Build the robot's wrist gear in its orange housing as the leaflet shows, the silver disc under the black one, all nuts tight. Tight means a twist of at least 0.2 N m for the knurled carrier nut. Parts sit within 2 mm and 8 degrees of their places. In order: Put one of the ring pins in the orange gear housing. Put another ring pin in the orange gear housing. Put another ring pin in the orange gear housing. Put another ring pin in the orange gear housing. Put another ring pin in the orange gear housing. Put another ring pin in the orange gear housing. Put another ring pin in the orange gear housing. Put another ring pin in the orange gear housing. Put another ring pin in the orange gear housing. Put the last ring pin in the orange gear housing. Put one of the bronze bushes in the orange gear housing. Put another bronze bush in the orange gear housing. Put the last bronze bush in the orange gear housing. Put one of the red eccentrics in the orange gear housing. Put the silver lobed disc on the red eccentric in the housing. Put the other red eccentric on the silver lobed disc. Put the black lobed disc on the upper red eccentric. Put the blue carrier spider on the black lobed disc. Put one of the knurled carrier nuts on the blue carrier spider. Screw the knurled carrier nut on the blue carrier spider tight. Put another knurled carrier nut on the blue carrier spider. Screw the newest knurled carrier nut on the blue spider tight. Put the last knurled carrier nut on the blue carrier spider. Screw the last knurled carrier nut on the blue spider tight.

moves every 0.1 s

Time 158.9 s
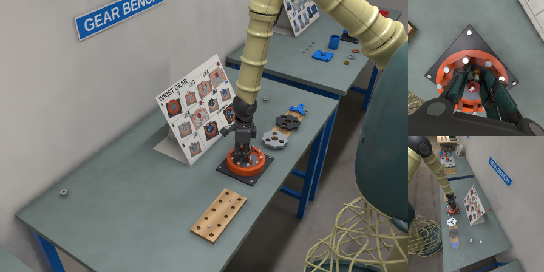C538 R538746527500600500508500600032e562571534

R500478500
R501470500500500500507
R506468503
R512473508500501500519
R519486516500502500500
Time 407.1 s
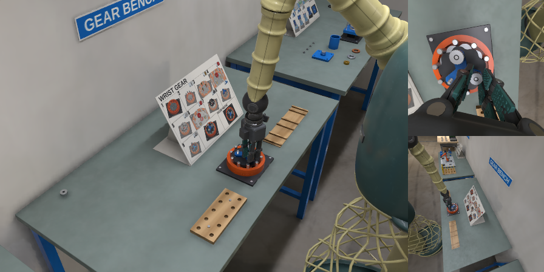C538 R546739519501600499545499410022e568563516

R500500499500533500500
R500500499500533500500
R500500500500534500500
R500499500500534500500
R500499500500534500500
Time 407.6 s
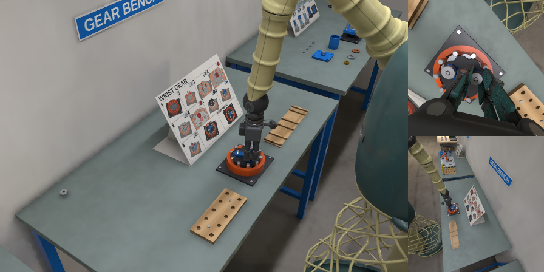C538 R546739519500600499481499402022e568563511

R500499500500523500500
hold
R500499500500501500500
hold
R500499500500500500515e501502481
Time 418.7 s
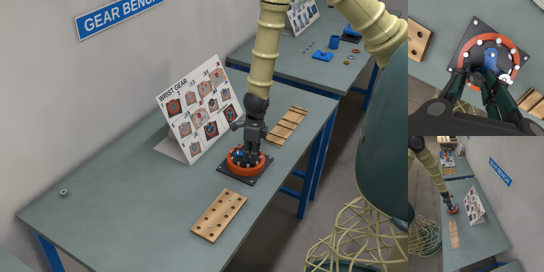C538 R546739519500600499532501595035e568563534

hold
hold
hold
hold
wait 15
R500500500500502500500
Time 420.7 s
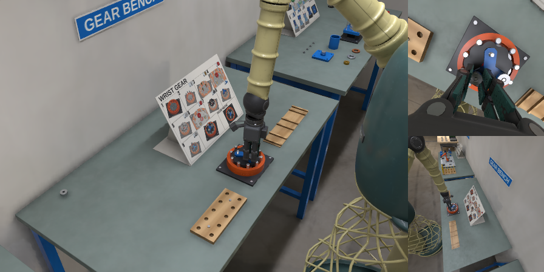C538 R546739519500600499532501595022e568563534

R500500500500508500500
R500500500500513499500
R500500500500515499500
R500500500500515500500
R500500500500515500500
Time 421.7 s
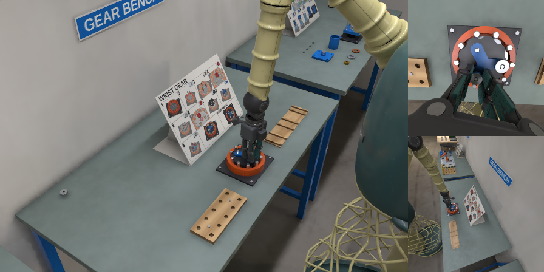C538 R546739519500600499577501564022e568563529

R500499500500515499500
R500499500500515500500
R500499500500515500500
R500499500500515500500
R500499499500516500500
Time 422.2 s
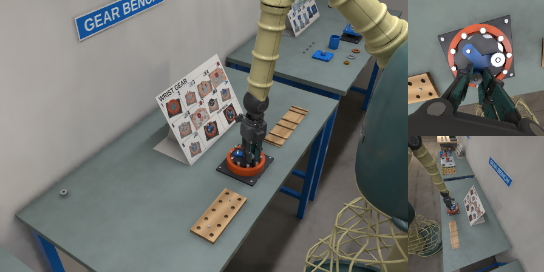C538 R546739519500600499592501540022e568563527

R500499499500516500500
R500499499500515499500
R500499499500513499500
R500499500500507500500
R500499500500502500500
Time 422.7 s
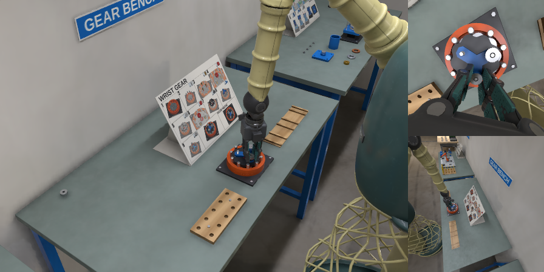C538 R546739519500600499598500520022e568563525

hold
hold
R500499499500504500500
R500499499500517500500
R500499499500528499500
R501499500500532499500
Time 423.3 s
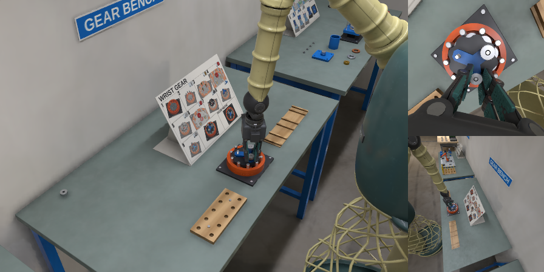C538 R546739519500600499600500496022e568563523

R501499500500532499500
R501499500500533499500
R500499500500533499500
R500499500500532499500
R500500500500532499500
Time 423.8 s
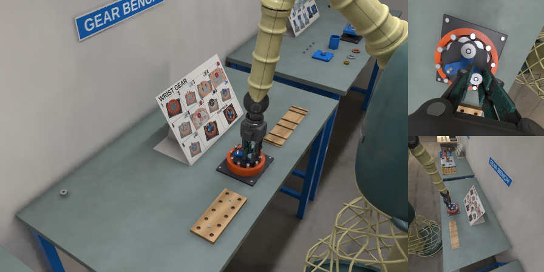C538 R546739519500600499579500439022e567563519

R500500500500533499500
R501500500500533499500
R501499500500533499500
R501499500500533499500
R501499500500533499500
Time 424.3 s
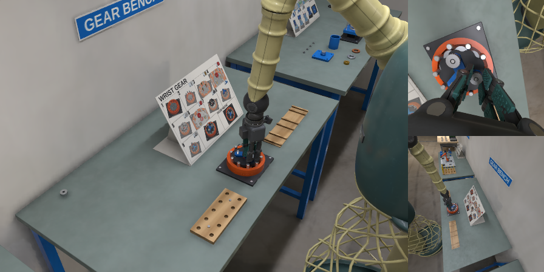C538 R546739519500600499528499404022e568563514

R500499500500528499500
R500499500500515500500
R500499500500504500500
hold
hold
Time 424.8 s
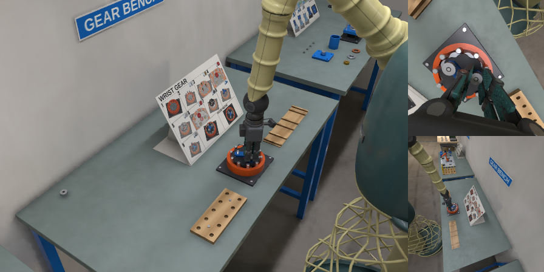C538 R546739519500600499502499400022e568563512

R500500500500500500515
R500500500500500500513
hold
hold
hold
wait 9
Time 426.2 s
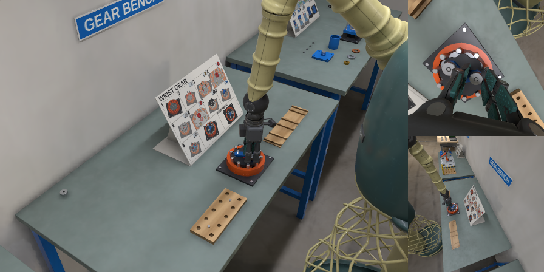C538 R546739519500600499502499400035e567563512

R500500500500495500500
R500500500500483500500
R500499499500474500500
R500499499500471501500
R501500500500469501500
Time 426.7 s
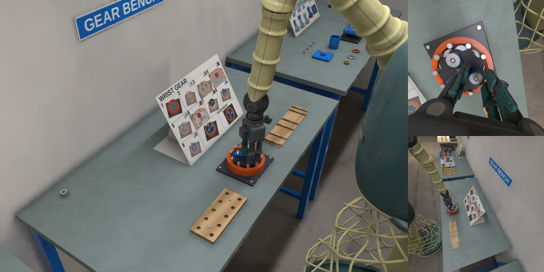C538 R546739519500600499541499409035e568563514

R501500501500469500500
R500500501500470500500
R499500500500470500500
R500500499500470500500
R500500499500470501500
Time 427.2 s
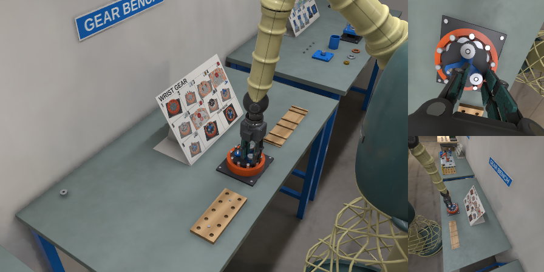C538 R546739519500600499584499446035e567563518

R500500500500470501500
R500500500500470500500
R500500500500470500500
R500500500500470500500
R501499500500470500500
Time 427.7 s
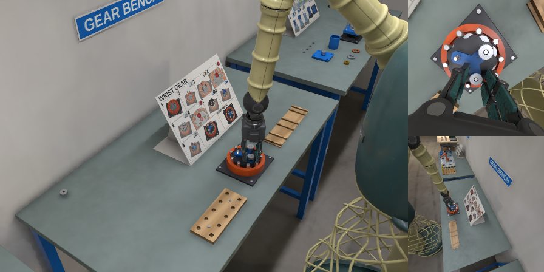C538 R546739519500600499600500501035e567563522

R501499499500470501500
R500500499500470501500
R500500500500470500500
R500500500500469500500
R500500500500470500500
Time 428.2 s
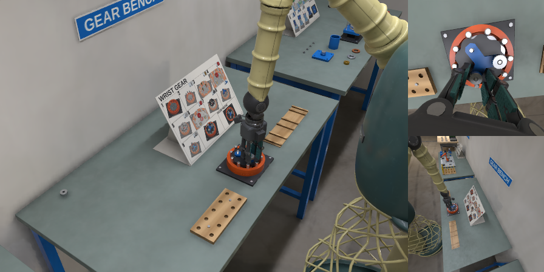C538 R546739519500600499583501556035e568563525

R500500500500470500500
R500500499500470501500
R500500499500470501500
R500500500500470500500
R500499500500470500500
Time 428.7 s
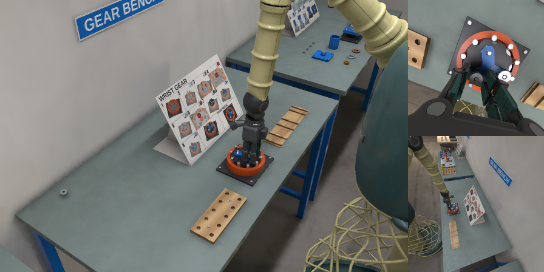C538 R546739519500600499538501592035e567563529

R500499500500470500500
R500500500500470501500
R500500499500474501500
R500500499500487500500
hold
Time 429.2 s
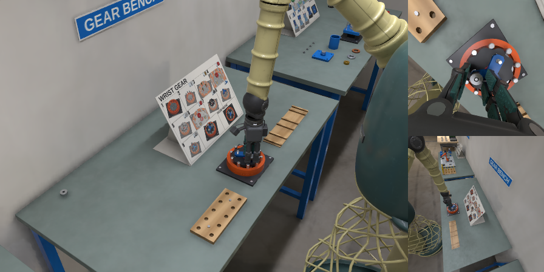C538 R546739519500600498498502600035e568563534

R500500500500500500500
hold
R501499500
hold
hold
hold
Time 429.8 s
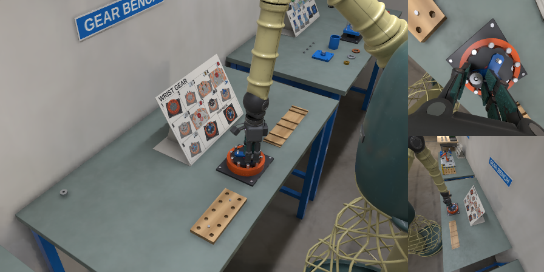C538 R546739519500600498498502600035e568563534

R500500500500500500465
hold
hold
hold
hold
hold
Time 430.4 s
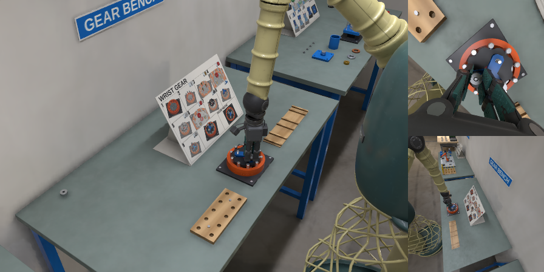C538 R546739519500600498498502600022e568563534

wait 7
R500500500
hold
hold
hold
hold
hold
hold
R500500500500505500500
R500500500500518500500
R500500499500530499500
R500500499500534499500
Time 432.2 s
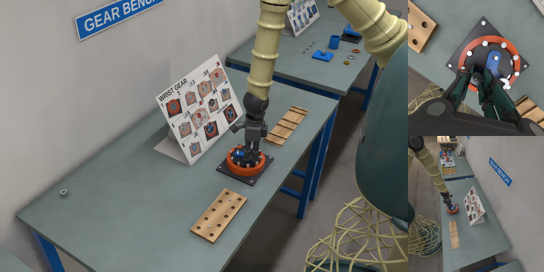C538 R546739519500600498523502597022e568563531

R500500500500533499500
R500500500500533499500
R500500500500533499500
R500500499500532500500
R500500499500533500500
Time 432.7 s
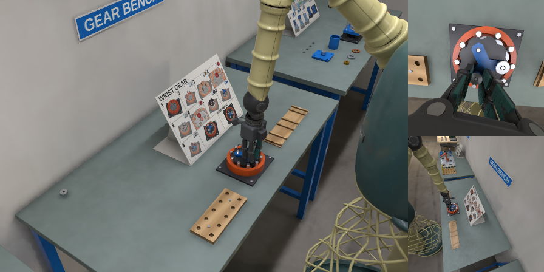C538 R546739519500600498576501565022e568563526

R500500499500533499500
R500500500500532499500
R500500500500532499500
R500500500500532499500
R500500500500532499500
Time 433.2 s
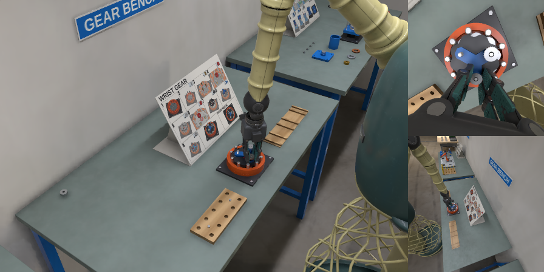C538 R546739519499600498600501508022e567563522

R500500500500532499500
R500500500500533499500
R500500499500533499500
R500500499500532499500
R500500499500532499500
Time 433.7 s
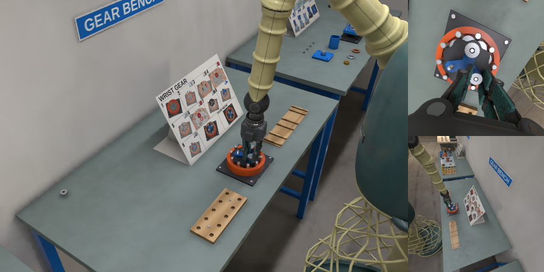C538 R546739519499600499586500449022e567563518

R500500500500533499500
R500500500500533499500
R500500500500532499500
R500500500500532499500
R500500500500534499500
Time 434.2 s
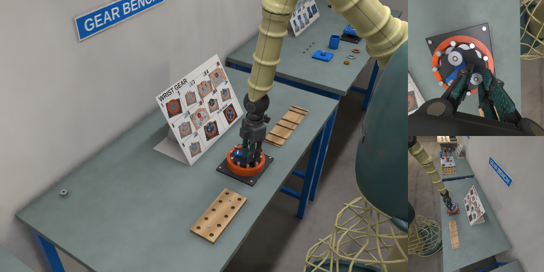C538 R546739519500600499539499408022e567563512

R500500500500534499500
R500500500500528500500
R500500500500515500500
hold
hold
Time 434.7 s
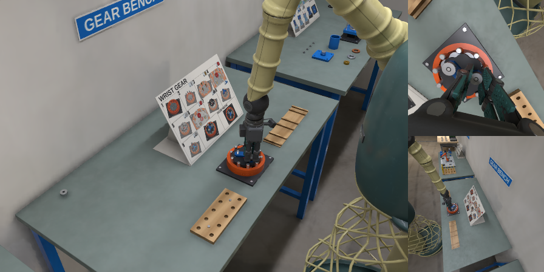C538 R546739519500600499502499400022e568563507

R500500500500500500515
R500500500500500500513
hold
hold
hold
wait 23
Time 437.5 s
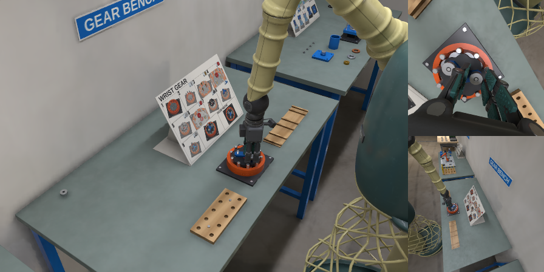C538 R546739519500600499502499400035e568563507

Re500499508
Re500499514
Re499499513
Re499499511
hold
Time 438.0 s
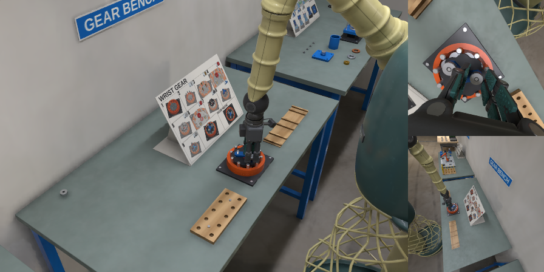C538 R546739519500600499502499400035e567563513

Re500500509
hold
Re500500509
hold
Re500500506
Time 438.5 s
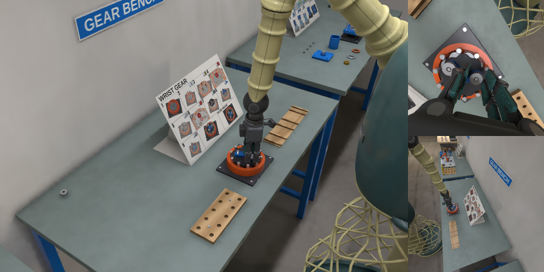C538 R546739519500600499502499400035e567563517

hold
hold
hold
R500500500500495500500
R500500500500483500500
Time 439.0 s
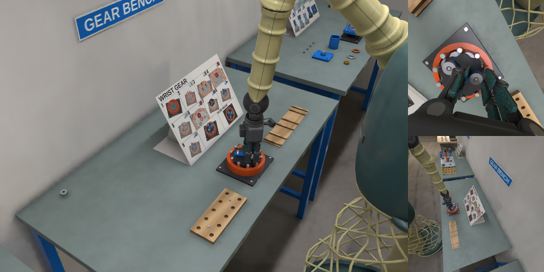C538 R546739519500600499509499400035e567563518

R500500500500474500500
R500500499500470501500
R500500499500469501500
R501500499500469500500
R501499500500470500500
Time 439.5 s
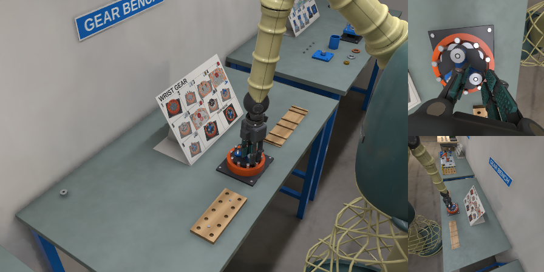C538 R546739519500600499561499421035e567563521

R500499500500470500500
R500500500500470500500
R500500500500470501500
R500500500500470501500
R500500500500470500500
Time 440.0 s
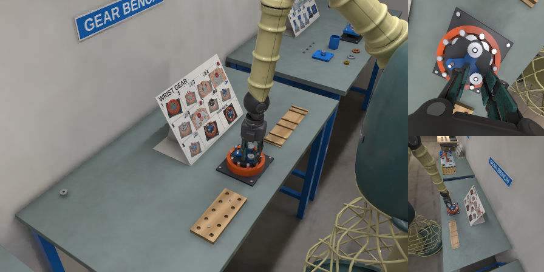C538 R546739519499600499594500467035e567563524

R500500500500470500500
R499500500500470500500
R500500500500470500500
R500500500500470501500
R500499499500470501500
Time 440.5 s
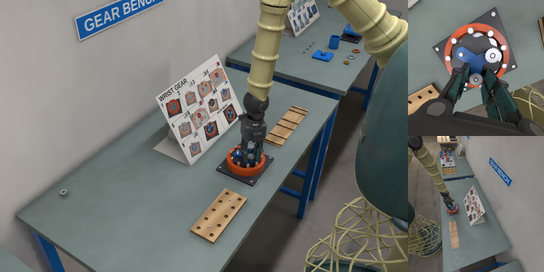C538 R546739519499600499597501524035e567563528

R500499499500470500500
R500500500500469500500
R500500500500470500500
R501500500500470501500
R501500500500470501500
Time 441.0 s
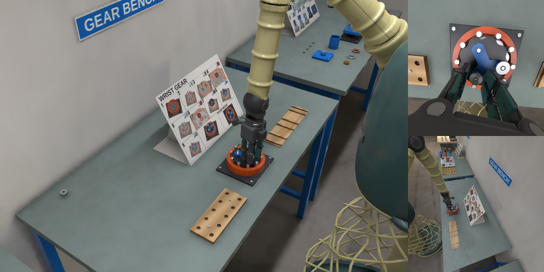C538 R546739519500600498567501574035e568563533

R500500499500470500500
R499500500500470500500
R500500501500470500500
R501500500500470500500
R500500499500469501500
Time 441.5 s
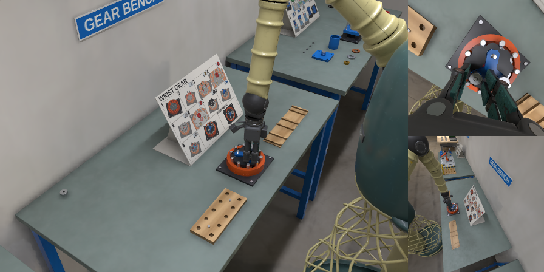C538 R546739519500600498516502599035e568565542

R500500499500474501500
R501499499500487500500
hold
R500500500
hold
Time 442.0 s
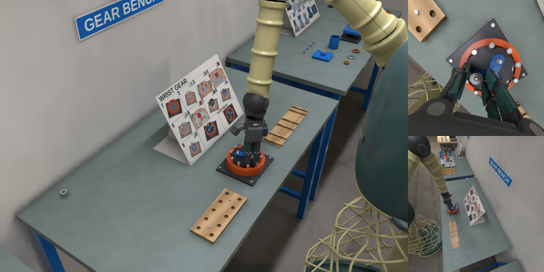C538 R546739519500600498498502600035e568566545

hold
hold
hold
R500499500500500500465
hold
R500500500
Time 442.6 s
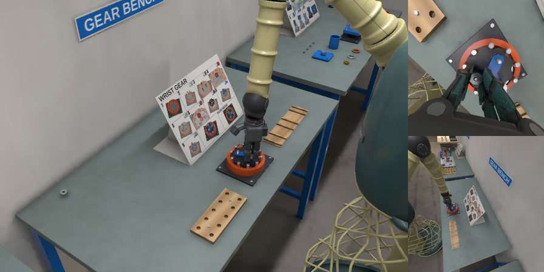C538 R546739519500600498498502600022e568566546

hold
hold
hold
hold
hold
hold
hold
hold
R500500500
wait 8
R500500500500506500500
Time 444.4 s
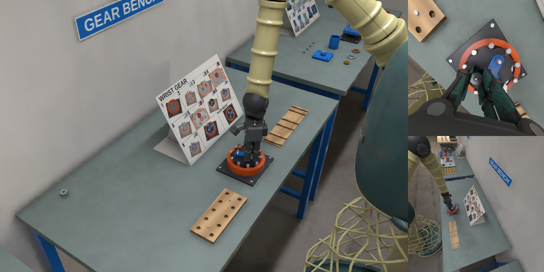C538 R546739519500600498498502600022e568566546

R500500500500521500500
R500500500500535499500
R500500499500536499500
R500500500500500500500
hold
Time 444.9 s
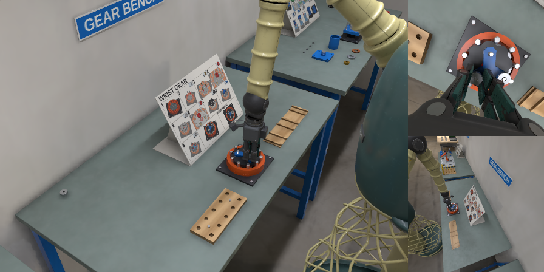C538 R546739519500600498530502595022e568564539

hold
hold
hold
R500500500500500500515
R500500500500500500513
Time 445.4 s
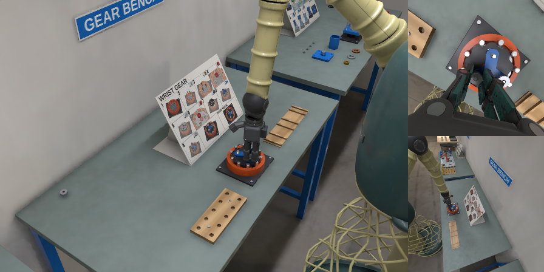C538 R546739519500600498526502597027e568564540

hold
hold
hold
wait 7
R500500499500499500500
hold
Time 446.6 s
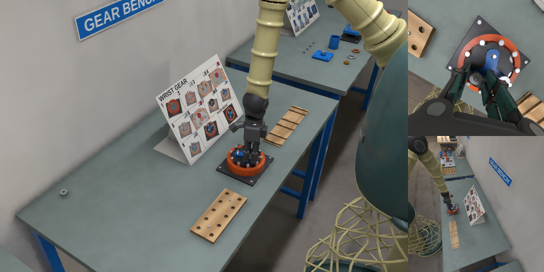C538 R546739519500600498525502597035e568565540

R500500500500499500500
hold
hold
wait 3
R501499500
hold
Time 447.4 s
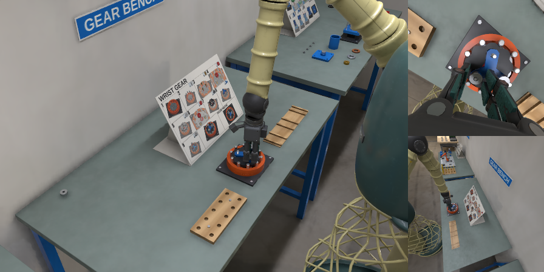C538 R546739519500600498524502597035e568565540

hold
R500500499500500500465
hold
hold
hold
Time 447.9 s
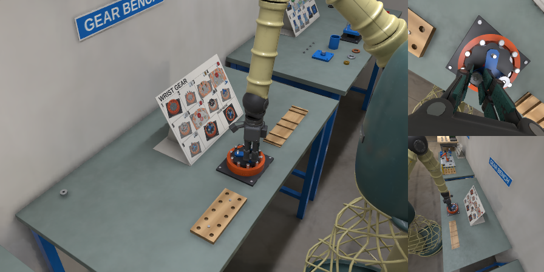C538 R546739519500600498524502597022e568564540

hold
hold
hold
R500500500
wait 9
R500500500500501500500
R500500500500504500500
R500500500500509500500
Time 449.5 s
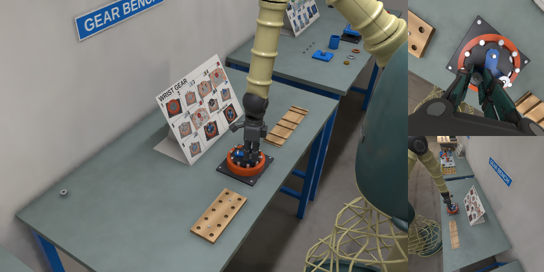C538 R546739519500600498526502596022e568564540

R500500500500511500500
R500500500500511500500
R500500500500499500500
hold
hold
